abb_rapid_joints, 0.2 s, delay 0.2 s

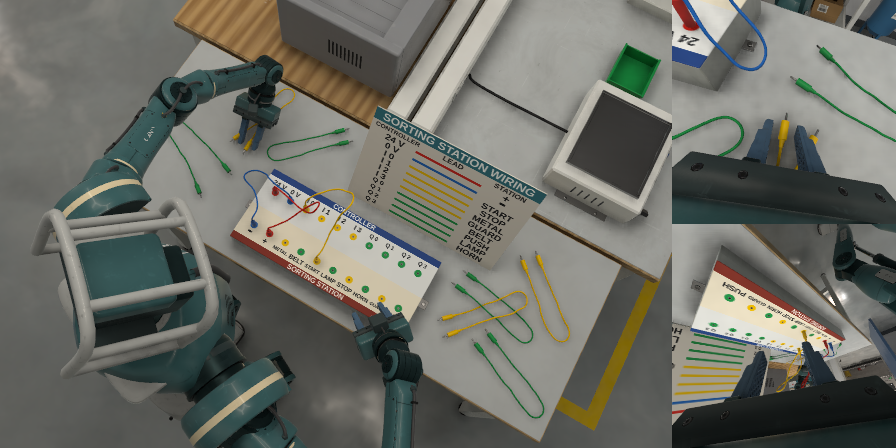R joints 46 81 -65 126 99 -46 -41, 359 -206 186, 17 62 -77, -96 26 0, 50. L joints 67 36 -109 36 122 -95 19, 413 362 19, -61 -29 -74, -43 90 0, 31. Torso joints 473. Base. Camera 179 -304 1511, 18 22 -96, 79 -61 1
T_ROB_R: MoveAbsJ [45.9,80.6,-64.6,126.4,99.2,-46.0,-41.4], vmax, fine, tool0;
T_ROB_R: g_MoveTo 49.6;
T_ROB_L: MoveAbsJ [66.7,35.6,-109.1,35.6,122.1,-95.2,19.4], vmax, fine, tool0;
T_ROB_L: g_MoveTo 30.6;
Set_torso [472.9];
Set_base [0.0,0.0,0.0];

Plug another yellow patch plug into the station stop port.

T_ROB_R: MoveAbsJ [45.9,80.5,-64.6,126.4,99.1,-46.0,-41.4], vmax, fine, tool0;
T_ROB_L: MoveAbsJ [65.8,34.4,-109.0,33.3,121.9,-95.3,18.2], vmax, fine, tool0;
Set_base [0.0,0.1,0.0];
